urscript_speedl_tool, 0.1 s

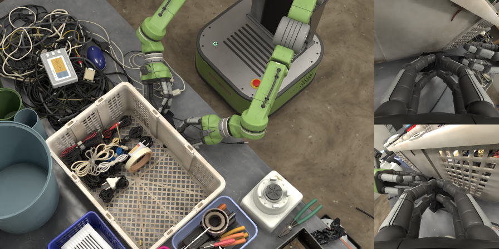R -70 1734 827, 11 39 -92, -92 39 6, 0, tips 18 -5 147, 18 5 148, -18 4 148, -18 -8 150. L -1 1754 754, -86 50 9, -17 -46 87, 0, tips 19 4 148, 18 -8 148, -18 -5 148, -18 5 148. Camera 1795, 1 91 41, 100 -1 0

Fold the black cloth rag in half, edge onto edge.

speedl(in_tool([-0.007, 0.044, 0.010, -0.01, 0.05, 0.29]), a=5) # right
rq_move(255) # right
set_thumb([0.000, 0.000, 0.000]) # right
set_index([0.000, 0.000, 0.000]) # right
set_middle([0.000, 0.000, 0.000]) # right
set_ring([0.000, 0.000, 0.000]) # right
speedl(in_tool([0.007, -0.001, 0.027, 0.03, 0.12, -0.47]), a=5) # left
rq_move(255) # left
set_thumb([0.000, 0.000, 0.000]) # left
set_index([0.000, 0.000, 0.000]) # left
set_middle([0.000, 0.000, 0.000]) # left
set_ring([0.000, 0.000, 0.000]) # left
